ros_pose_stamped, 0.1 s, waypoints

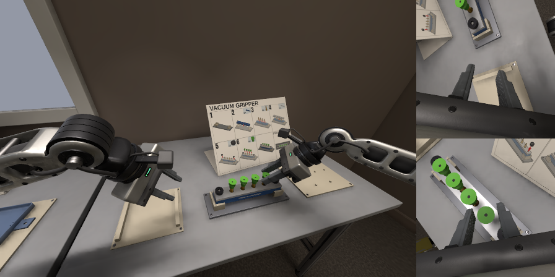R 444 -239 96, 26 56 -79, 91 -42 0, 36. L 377 51 154, 29 -44 -85, -79 40 -48, 36. Base. Camera 130 -10 433, 86 -10 -50, -11 -99 0
right_pose: {position: {x: 0.4440, y: -0.2390, z: 0.0955}, orientation: {x: -0.798, y: -0.508, z: -0.276, w: 0.173}}
right_gripper: {position: 0.0364}
left_pose: {position: {x: 0.3773, y: 0.0515, z: 0.1542}, orientation: {x: -0.475, y: 0.836, z: -0.275, w: 0.016}}
left_gripper: {position: 0.0361}
base: {forward: 0.0000, left: 0.0000, turn_left: 0.000}

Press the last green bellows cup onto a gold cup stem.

right_pose: {position: {x: 0.4423, y: -0.2403, z: 0.0954}, orientation: {x: -0.798, y: -0.506, z: -0.277, w: 0.173}}
right_gripper: {position: 0.0362}
left_pose: {position: {x: 0.3769, y: 0.0516, z: 0.1541}, orientation: {x: -0.474, y: 0.836, z: -0.274, w: 0.013}}
base: {forward: 0.0004, left: 0.0000, turn_left: 0.000}
